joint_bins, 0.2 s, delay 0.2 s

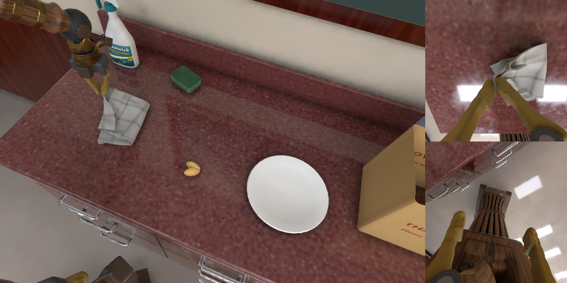R joints 154 2 58 113 -29 -58 71, 299 19 1143, 0 -1 -100, 0 -100 1, 100. L joints 146 47 -21 83 -29 -48 -147, 385 604 975, -1 0 -100, 86 -50 -1, 1. Torso joints 443. Camera 443 -20 1574, 25 47 -85, 92 -39 6

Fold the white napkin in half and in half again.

128 128 128 128 128 128 128 255 125 131 131 124 126 129 123 0 128
